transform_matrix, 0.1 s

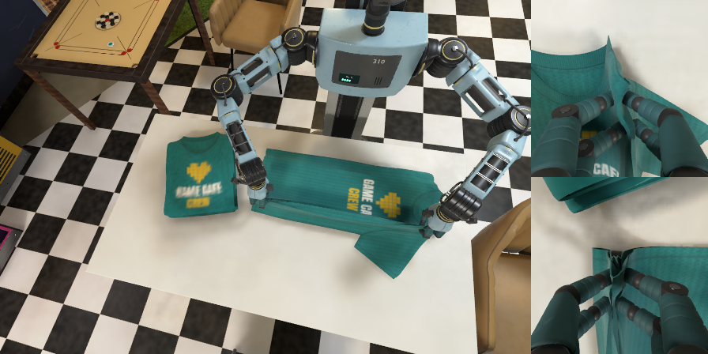R 522 -285 64, 0 0 -100, -100 0 0, 0, tips 18 -8 130, 19 9 129, -19 2 126, -19 -17 128. L 525 289 65, 0 0 -100, 100 0 0, 0, tips 19 8 130, 19 -8 130, -19 5 127, -19 20 129. Base. Camera 870 -95 1064, -39 -17 -91, -21 97 -10
right matrix: -0.004 -1.000 0.003 0.522 -1.000 0.004 0.000 -0.285 -0.001 -0.003 -1.000 0.064; gripper: 0.000; thumb: 0.018 -0.008 0.130; index: 0.019 0.009 0.129; middle: -0.019 0.002 0.126; ring: -0.019 -0.017 0.128
left matrix: 0.004 1.000 0.004 0.525 1.000 -0.004 -0.003 0.289 -0.003 0.004 -1.000 0.065; gripper: 0.000; thumb: 0.019 0.008 0.130; index: 0.019 -0.008 0.130; middle: -0.019 0.005 0.127; ring: -0.019 0.020 0.129
base: 0.000 0.000 0.000

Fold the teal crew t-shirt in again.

right matrix: -0.005 -1.000 -0.004 0.499 -1.000 0.005 0.000 -0.286 0.000 0.004 -1.000 0.090; thumb: 0.018 0.021 0.111; index: 0.019 -0.030 0.098; middle: -0.019 -0.027 0.102; ring: -0.019 0.016 0.108
left matrix: 0.003 1.000 -0.001 0.502 1.000 -0.003 -0.003 0.290 -0.003 -0.001 -1.000 0.091; thumb: 0.019 -0.021 0.111; index: 0.019 0.031 0.099; middle: -0.019 0.035 0.098; ring: -0.019 -0.017 0.107
